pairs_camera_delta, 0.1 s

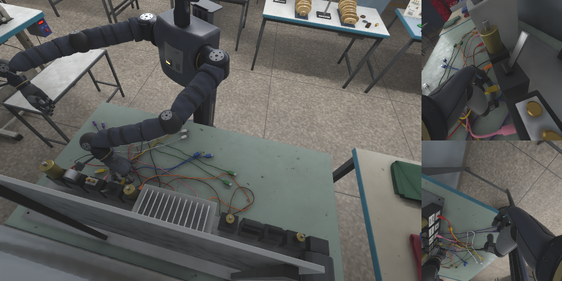R -718 -128 906, 82 56 8, -36 40 84, 10, tips 18 29 107, 18 65 108, 6 43 74, -10 41 66, -22 40 59. L -372 182 864, -9 76 64, -98 -18 9, 5, tips 18 -32 107, 19 -59 109, 7 -45 63, -10 -43 56, -22 -41 51. Base. Camera 862, 5 -57 -82

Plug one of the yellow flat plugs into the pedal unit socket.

R: position x=+0 y=+0 z=+0 grip=+1 thumb thumb_x=+0 thumb_y=+0 thumb_z=-1 index index_x=+0 index_y=+1 index_z=+0 middle middle_x=+0 middle_y=+0 middle_z=+0 ring ring_x=+0 ring_y=+0 ring_z=+0 little little_x=+0 little_y=+0 little_z=+0 | L: position x=+0 y=+1 z=+0 rotation rx=+0.0 ry=+0.0 rz=+0.0 grip=-5 thumb thumb_x=+2 thumb_y=-19 thumb_z=-12 index index_x=+4 index_y=+19 index_z=-13 middle middle_x=+0 middle_y=+0 middle_z=+0 ring ring_x=+0 ring_y=+0 ring_z=+0 little little_x=+0 little_y=+0 little_z=+0 | base forward=+0 left=+0 turn_left=+0.0
